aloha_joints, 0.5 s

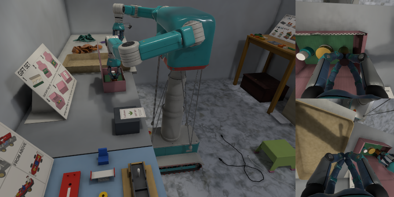R joints 62 71 -46 125 93 -88 3, 391 -242 973, 8 19 -98, 44 87 20, 5, tips 0 -9 123, 9 0 123, 0 9 123, -9 0 124. L joints 75 31 -74 96 78 -86 38, 428 66 845, 0 0 -100, -75 66 0, 19, tips 0 13 122, 14 0 122, 0 -19 122, -18 0 123. Torso joints 418. Base. Camera 409 1146 1365, -15 -83 -54, -99 16 3
[1.310, 0.535, -1.292, 1.678, 1.356, -1.509, 0.669, 0.15, 0.000, 0.013, 0.122, 0.014, 0.000, 0.122, 0.000, -0.019, 0.122, -0.018, 0.000, 0.123, 1.075, 1.234, -0.805, 2.179, 1.627, -1.530, 0.052, 0.04, 0.000, -0.009, 0.123, 0.009, 0.000, 0.123, 0.000, 0.009, 0.123, -0.009, 0.000, 0.124, 0.418, 0.000, 0.000, 0.000]

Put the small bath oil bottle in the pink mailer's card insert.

[1.292, 0.525, -1.305, 1.665, 1.335, -1.490, 0.662, 0.03, 0.001, 0.007, 0.119, 0.005, -0.001, 0.118, 0.003, -0.005, 0.116, -0.006, -0.003, 0.118, 1.076, 1.233, -0.806, 2.179, 1.628, -1.530, 0.053, 0.04, 0.000, -0.009, 0.123, 0.009, 0.000, 0.123, 0.000, 0.009, 0.123, -0.009, 0.000, 0.124, 0.418, 0.000, 0.000, 0.000]
